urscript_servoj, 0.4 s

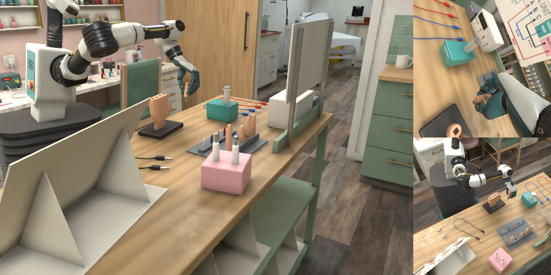R joints 16 118 102 -94 80 -131, 410 -475 156, -22 -10 -97, 75 -65 -11, 13, tips 15 32 124, 21 61 126, 3 61 125, -12 55 122, -28 57 109. Torso joints 203. Base. Camera -360 -1590 503, 57 73 -38, 79 -61 1
servoj([0.2777, 2.0509, 1.7799, -1.6346, 1.3896, -2.2791])
rq_move(220)
set_thumb([0.015, 0.032, 0.124])
set_index([0.021, 0.061, 0.126])
set_middle([0.003, 0.061, 0.125])
set_ring([-0.012, 0.055, 0.122])
set_little([-0.028, 0.057, 0.109])
set_torso([0.203])
set_base([0.000, 0.000, 0.0000])

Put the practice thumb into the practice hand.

servoj([0.2692, 2.1916, 1.8829, -1.5316, 1.4035, -2.1996])
rq_move(254)
set_thumb([0.016, 0.047, 0.120])
set_index([0.020, 0.051, 0.123])
set_middle([0.004, 0.054, 0.123])
set_base([0.000, 0.000, 0.0003])
